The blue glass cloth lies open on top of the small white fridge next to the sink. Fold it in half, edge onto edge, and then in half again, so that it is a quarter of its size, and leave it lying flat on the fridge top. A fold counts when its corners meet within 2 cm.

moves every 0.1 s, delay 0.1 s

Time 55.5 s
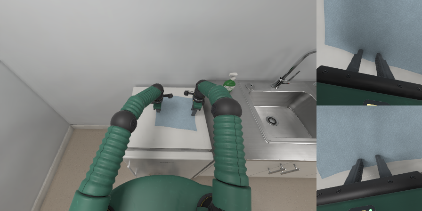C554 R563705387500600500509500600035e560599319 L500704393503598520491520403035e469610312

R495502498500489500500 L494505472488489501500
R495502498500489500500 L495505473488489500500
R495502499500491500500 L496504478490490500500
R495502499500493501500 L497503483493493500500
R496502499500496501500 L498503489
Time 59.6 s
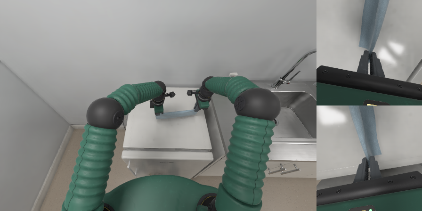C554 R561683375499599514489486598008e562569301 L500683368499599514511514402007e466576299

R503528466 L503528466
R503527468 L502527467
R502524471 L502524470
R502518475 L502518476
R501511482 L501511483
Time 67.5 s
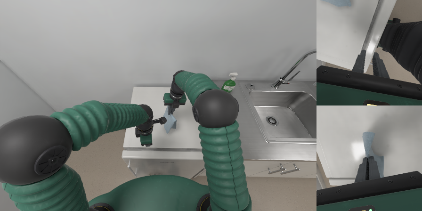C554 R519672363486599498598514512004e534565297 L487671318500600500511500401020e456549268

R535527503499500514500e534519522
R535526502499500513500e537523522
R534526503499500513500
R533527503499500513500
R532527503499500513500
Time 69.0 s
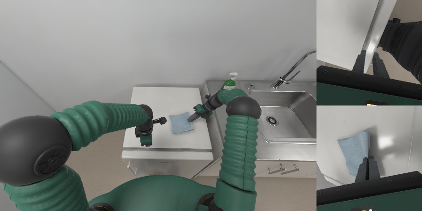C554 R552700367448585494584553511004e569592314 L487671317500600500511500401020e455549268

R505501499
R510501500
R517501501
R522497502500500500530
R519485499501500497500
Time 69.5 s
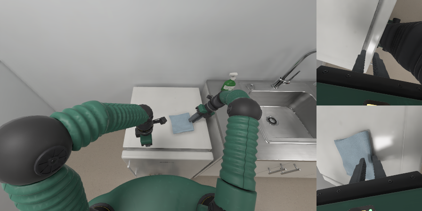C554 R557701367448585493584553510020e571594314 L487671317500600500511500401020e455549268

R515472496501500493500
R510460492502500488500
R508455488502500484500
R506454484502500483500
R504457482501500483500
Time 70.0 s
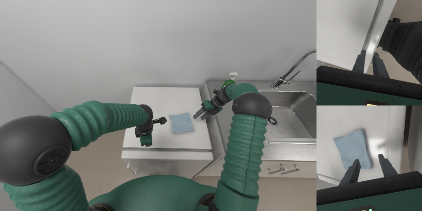C554 R564687365461592496591539511050e566579308 L486671317500600500511500401020e455549268

R503464484501500485500
R501472487500500489500
R500484492500500494500
hold
hold
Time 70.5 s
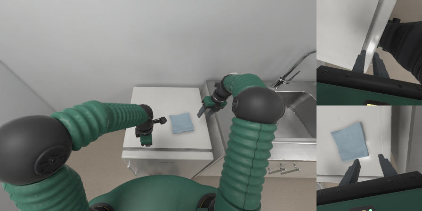C554 R567671359482598499598518512050e556563297 L487671317500600500511500401020e456549268

hold
hold
hold
hold
hold
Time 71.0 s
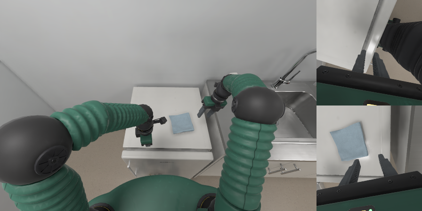C554 R567672358482598498598518512050e556563296 L487671317500600500511500401020e455549268

hold
hold
hold
hold
hold
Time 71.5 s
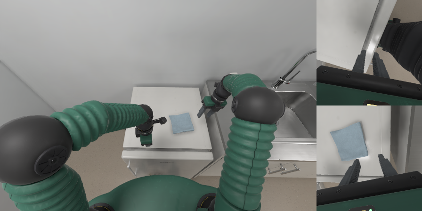C554 R567672358482598498598518512050e556563296 L487671317500600500511500401020e455549268

done
